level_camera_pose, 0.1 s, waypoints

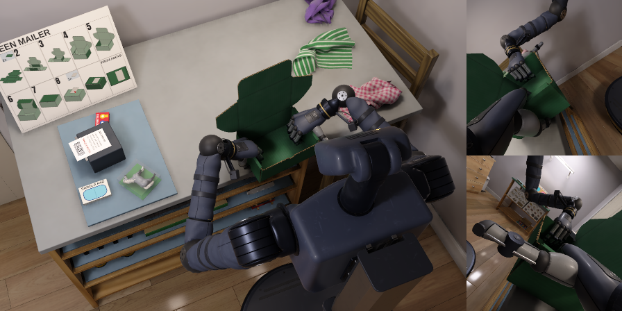R 209 1496 946, -32 94 -13, -83 -34 -44, 11, tips 123 7 25, 20 37 110, 7 28 99, -7 30 101, -27 41 96. L 53 1489 856, 8 100 4, -87 9 -48, 11, tips 16 -45 123, 21 -70 125, 4 -71 125, -12 -71 121, -27 -73 109. Base. Camera 2307, 0 86 52, 100 0 0
R552874487468594487417466456011t500500500i500500500m500500500r500500500l500500500 L513872464508600504413509452011t500500500i500500500m500500500r500500500l500500500 B500500500

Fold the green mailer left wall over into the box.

R553878485468593483417464458010i500501501r500500499l504499499 L513872464510599504413511451000t506488491i500510499m500506500r499506500l499505500
